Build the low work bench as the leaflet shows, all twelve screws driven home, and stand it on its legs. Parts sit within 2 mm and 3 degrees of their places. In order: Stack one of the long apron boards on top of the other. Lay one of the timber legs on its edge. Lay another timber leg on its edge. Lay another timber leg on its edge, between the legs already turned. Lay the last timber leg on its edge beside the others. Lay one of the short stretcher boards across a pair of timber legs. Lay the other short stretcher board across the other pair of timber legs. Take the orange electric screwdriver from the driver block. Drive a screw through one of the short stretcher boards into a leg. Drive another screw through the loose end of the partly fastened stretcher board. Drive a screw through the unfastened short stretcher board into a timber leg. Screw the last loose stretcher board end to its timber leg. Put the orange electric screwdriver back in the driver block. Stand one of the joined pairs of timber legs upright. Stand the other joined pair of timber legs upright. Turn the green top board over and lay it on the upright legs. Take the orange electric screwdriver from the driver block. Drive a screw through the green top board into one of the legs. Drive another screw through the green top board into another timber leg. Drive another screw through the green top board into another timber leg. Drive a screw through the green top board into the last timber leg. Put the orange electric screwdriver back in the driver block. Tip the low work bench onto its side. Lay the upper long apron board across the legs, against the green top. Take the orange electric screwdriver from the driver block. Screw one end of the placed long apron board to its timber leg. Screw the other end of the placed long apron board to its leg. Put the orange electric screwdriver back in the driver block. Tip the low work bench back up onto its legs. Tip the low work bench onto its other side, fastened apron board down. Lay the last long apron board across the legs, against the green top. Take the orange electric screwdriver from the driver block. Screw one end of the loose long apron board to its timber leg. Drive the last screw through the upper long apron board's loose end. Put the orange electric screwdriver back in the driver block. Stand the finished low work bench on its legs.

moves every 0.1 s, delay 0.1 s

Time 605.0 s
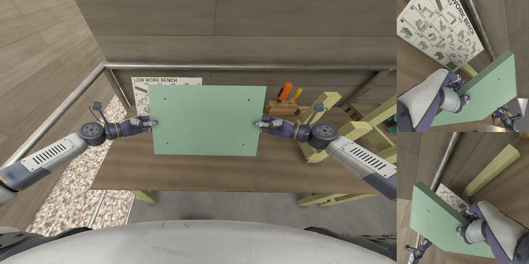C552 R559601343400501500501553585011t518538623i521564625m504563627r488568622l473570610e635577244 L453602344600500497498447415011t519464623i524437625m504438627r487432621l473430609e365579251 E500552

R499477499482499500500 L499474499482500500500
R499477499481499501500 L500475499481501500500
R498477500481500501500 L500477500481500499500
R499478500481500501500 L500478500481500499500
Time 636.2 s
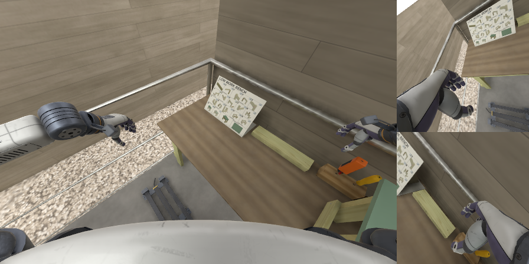C552 R648611327495600504545499589072t515503624i523591625m506590625r490540566l479539559e639536224 L427605328498600500476499403054t515487625i521419626m504418625r487419622l473416609e359554248 E500552

R551527489501514500500
R549527488500513500500
R548528487500513501500
R546527487500513501500
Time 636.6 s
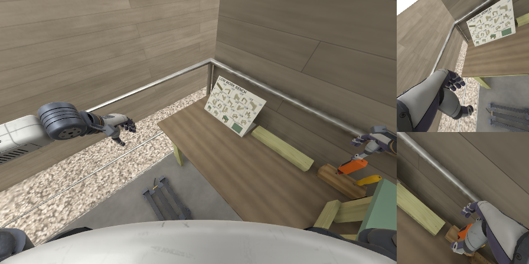C552 R669623322494600506561499579072t515503624i523591625m506590625r490540566l479539559e640539228 L427605328498600500476499403054t515487625i521419626m504418625r487419622l473416609e359554248 E500552

R542524488501512500500
R534518491500509500500
R523512495500506500500
R513506498500504500500
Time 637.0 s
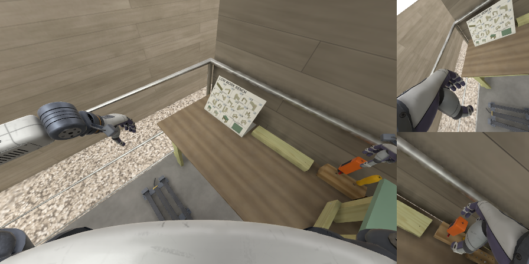C552 R688634317494600507575500567072t515503624i523591625m506590625r490540566l479539559e640545233 L427605328498600500476499403054t515487625i521419626m504418625r487419622l473416609e359554248 E500552

R505503499
hold
hold
hold
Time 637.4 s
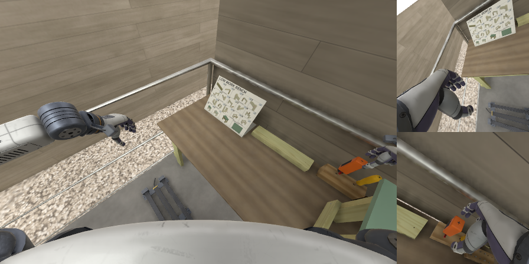C552 R691635317494600508577500564072t515503624i523591625m506590625r490540566l479539559e640546235 L427605328498600500476499403054t515487625i521419626m504418625r487419622l473416609e359554248 E500552

hold
R502504503500502500500
R505509505500505500500
R507519506500507500500
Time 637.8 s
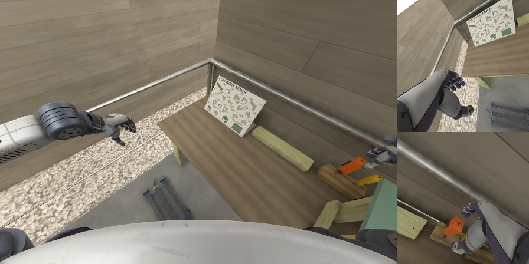C552 R692636317494600508578500563072t515503624i523591625m506590625r490540566l479539559e640547235 L427605328498600500476499403054t515487625i521419626m504418625r487419622l473416609e359554248 E500552

R507527505500507500500
R506532504
R504531503500502499500
R503530503
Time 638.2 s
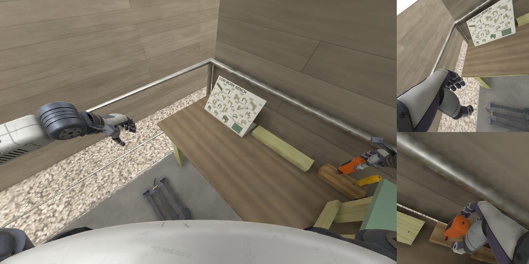C552 R694647319494600508583500556072t515503624i523591625m506590625r490540566l479539559e640554241 L427605328498600500476499403054t515487625i521419626m504418625r487419622l473416609e359554248 E500552

R503530502
R504528502
R504523501
R502515501
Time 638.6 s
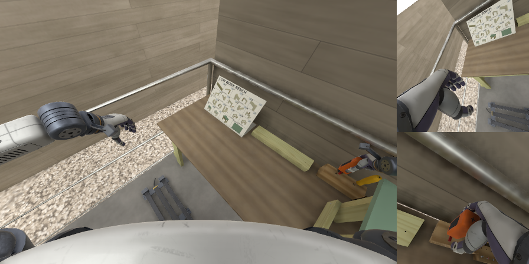C552 R696659320495600508583500556072t515503624i523591625m506590625r490540566l479539559e638563247 L427605328498600500476499403054t515487625i521419626m504418625r487419622l473416609e359554248 E500552

R501508501
hold
hold
R500500500
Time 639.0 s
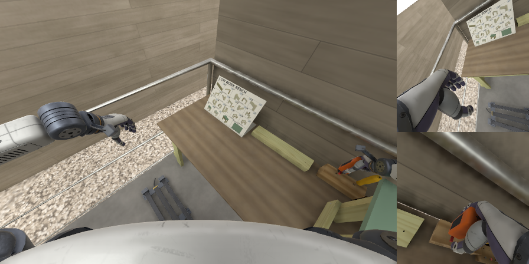C552 R696662320495600508583499556072t515503624i523591625m506590625r490540566l479539559e637566249 L427605328498600500476499403054t515487625i521419626m504418625r487419622l473416609e359554248 E500552

hold
hold
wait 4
Rt500514500i500489500m500488500
hold
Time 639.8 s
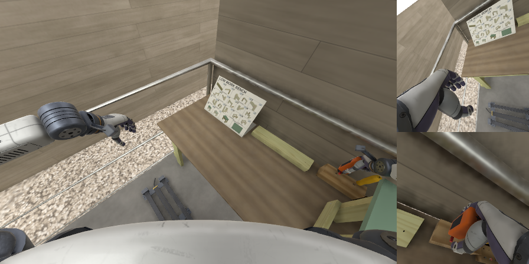C552 R696662320495600508583499556072t515503624i523590625m506590625r490540566l479539559e637566249 L427605328498600500476499403054t515487625i521419626m504418625r487419622l473416609e359554248 E500552

Rt500513500i500489500m500488500
Ri500488500m500489500
Rt500502500i500499500m500499500r500500499
Rt501517497i499494499m500494498r500500497l500501498
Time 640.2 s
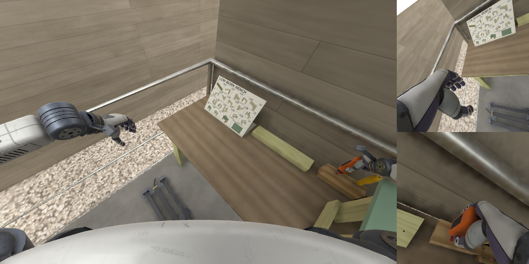C552 R696662320495600508583499556041t515518624i523574626m506575625r490540566l479539559e637566249 L427605328498600500476499403054t515487625i521419626m504418625r487419622l473416609e359554248 E500552

Rt503535488i499486496m500486494l501500497
R499500499t505544481i498478494m500479492r500500497l501501497
Rr500500497l501501497
R500500500t505546478i498473492m499473490r500500497
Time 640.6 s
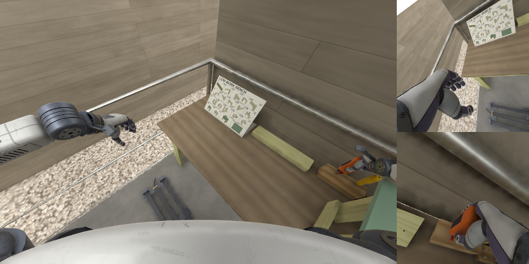C552 R696662320495600508583500556036t515524623i523574625m507574624r490540563l479540556e637566249 L427605328498600500476499403054t515487625i521419626m504418625r487419622l473416609e359554248 E500552

Rr500500497l500500498
Rt505544480i497475493m499475491r500500497l500500498
Rt504539484i497479494m499479493l500500498
R500499500t503532489i498483496m498483495r500501497l500501498
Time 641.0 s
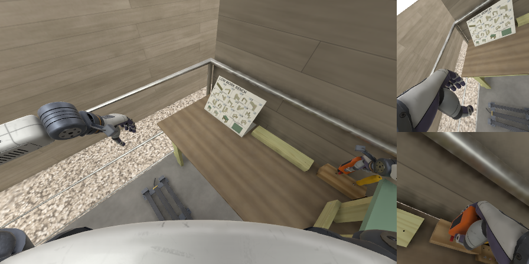C552 R696662320495600508583499556035t515523624i524573625m507574625r490540559l479540553e637566249 L427605328498600500476499403054t515487625i521419626m504418625r487419622l473416609e359554248 E500552

R500496501t502524493i499487497m498487496l500501498
R500490501t502518495i499491498m499489497
R500481501t502515497i499492499m500491498r499501499l500501499
R500473500
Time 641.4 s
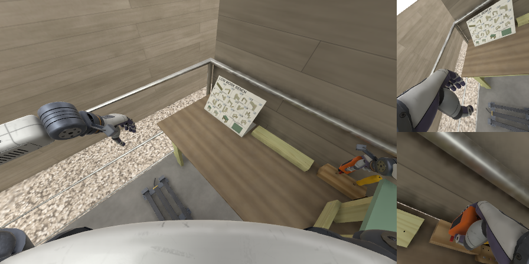C552 R696660320495600508583500556037t515522624i523573625m506574625r490541557l478541551e637565248 L427605328498600500476499403054t515487625i521419626m504418625r487419622l473416609e358554248 E500552

R499465500t502524493i499488497m500487496r500502499
R499461500t503530491i499485497m500485495
R499465500t503532489i499484496m499484494
R499473501500500501500t503535487i498483495m499482493
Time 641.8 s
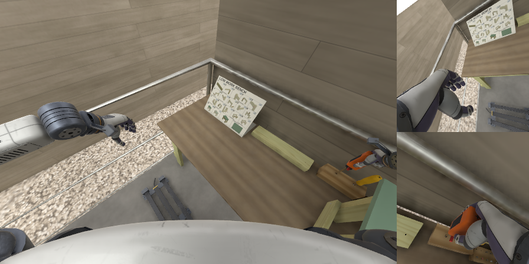C552 R696647320495600508583499556036t516522624i524573626m507573625r490543556l478542551e639557244 L427605328498600500476499403054t515487625i521419626m504418625r487419622l473416609e359554248 E500552

R499485501t503534488m499482494
Rt503533489i498484496m500483494
Rt503532489
Rt502529490i499485496m500485495
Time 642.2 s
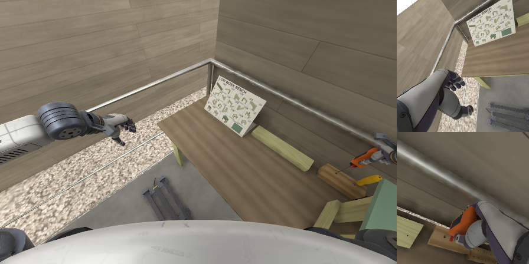C552 R695641321495600508583500556036t516522624i523573625m506573625r490543556l478542551e640553241 L427605328498600500476499403054t515487625i521419626m504418625r487419622l473416609e359554248 E500552

Rt502527492i499487497m499486496
Rt499514500i498490501m497488501
Rt499516500m497489502
hold
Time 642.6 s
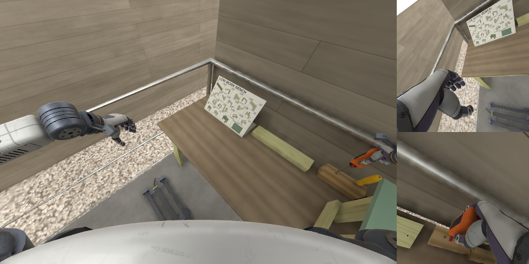C552 R695642321495600508583500556037t515520626i522572627m504572628r490543556l478542551e640553241 L427605328498600500476499403054t515487625i521419626m504418625r487419622l473416609e359554248 E500552

Ri499492499
Rt500518498i499491499m500489498
Rt500517499m500489499
Rt499517499i499491500m499489499
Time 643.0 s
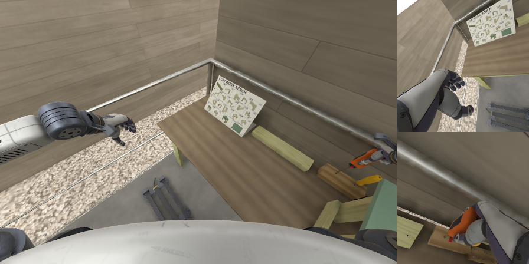C552 R695642321495600508583500556037t515520627i521572628m503572630r490543556l478542551e640553241 L427605328498600500476499403054t515487625i521419626m504418625r487419622l473416609e359554248 E500552

hold
hold
hold
R499491499500500499500m500489498
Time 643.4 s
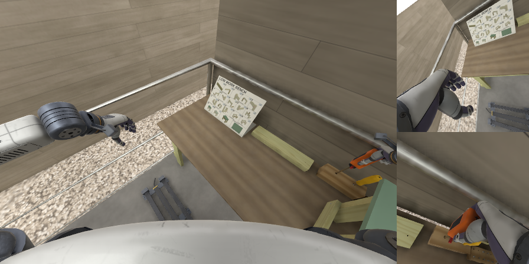C552 R695642321495600508583500556037t514519628i520572629m501571631r490543556l478542551e640554241 L427605328498600500476499403054t515487625i521419626m504418625r487419622l473416609e359554248 E500552

R497483498t499517499m500489499
R495471496501500498500
R492462494t500517499m500489499
R489453491501500499500e500475473
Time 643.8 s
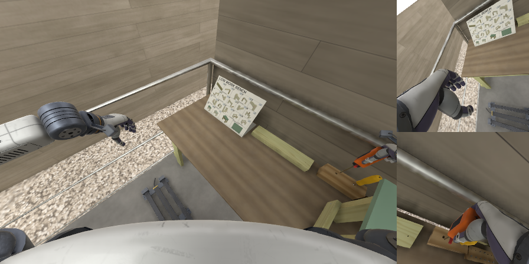C552 R694634320497600509583498556038t513518628i520572629m500570632r490543556l478542551e640550238 L427605328498600500476499403054t515487625i521419626m504418625r487419622l473416609e359554248 E500552

R486448488501500499500i500492499m500489499
R484446486
R483445485
R482444486
